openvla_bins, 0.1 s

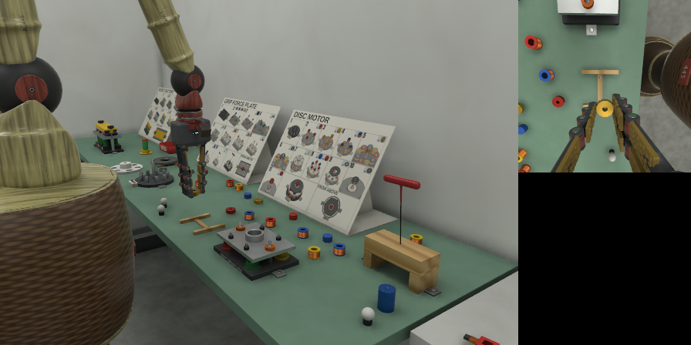R -171 39 1094, 1 96 30, -81 19 -56, 27. Base. Camera 449, -1 -96 -28

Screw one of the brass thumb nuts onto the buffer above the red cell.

141 131 114 128 116 126 0 128 128 128
